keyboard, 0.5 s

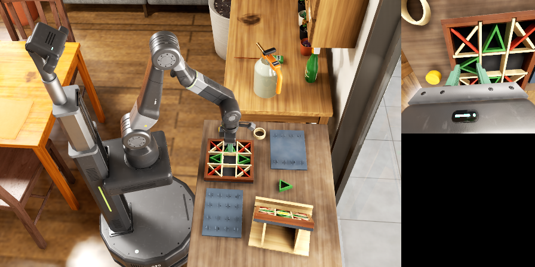R 43 1479 1057, 0 100 0, -8 0 -100, 38. Base. Camera 2343, -5 79 61, 100 6 0

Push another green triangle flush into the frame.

> d15 r23 s11 q5 z28
